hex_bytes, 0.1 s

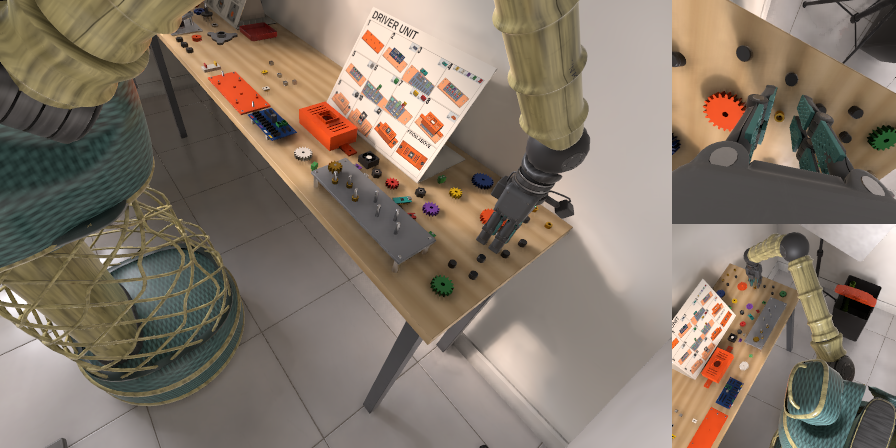R 379 533 453, 0 100 0, -73 0 -69, 30. Base. Camera 568, 5 75 66, 100 -7 0

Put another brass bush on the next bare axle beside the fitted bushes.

7FC7F3831800800800BB4800800800
